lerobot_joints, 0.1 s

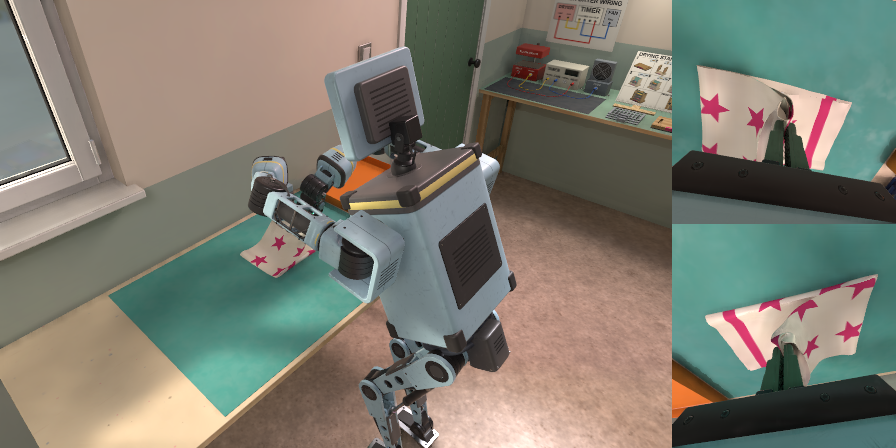R joints 124 4 -106 98 -103 76 -83, 486 47 113, 33 -1 -94, 1 100 -1, 3. L joints 124 5 -113 59 110 -76 -131, 609 47 111, 0 0 -100, -1 -100 0, 4. Torso joints 415. Base. Camera -518 944 1091, 56 -59 -58, -74 -67 -2
{"right_j1.pos": 124.2, "right_j2.pos": 4.5, "right_j3.pos": -105.6, "right_j4.pos": 97.7, "right_j5.pos": -103.4, "right_j6.pos": 76.0, "right_j7.pos": -83.5, "right_grip.pos": 2, "left_j1.pos": 124.3, "left_j2.pos": 5.5, "left_j3.pos": -113.3, "left_j4.pos": 59.2, "left_j5.pos": 109.6, "left_j6.pos": -75.7, "left_j7.pos": -131.0, "left_grip.pos": 4, "t1.pos": 415.4, "forward.pos": 0.0, "left.pos": 0.0, "turn_left.pos": 0.0}

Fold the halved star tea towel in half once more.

{"right_j1.pos": 123.8, "right_j2.pos": 5.9, "right_j3.pos": -106.2, "right_j4.pos": 99.1, "right_j5.pos": -104.4, "right_j6.pos": 75.5, "right_j7.pos": -83.1, "right_grip.pos": 3, "left_j1.pos": 123.3, "left_j2.pos": 3.8, "left_j3.pos": -113.1, "left_j4.pos": 57.5, "left_j5.pos": 109.2, "left_j6.pos": -75.5, "left_j7.pos": -130.8, "left_grip.pos": 4, "t1.pos": 415.4, "forward.pos": 0.0, "left.pos": -0.1, "turn_left.pos": 0.0}
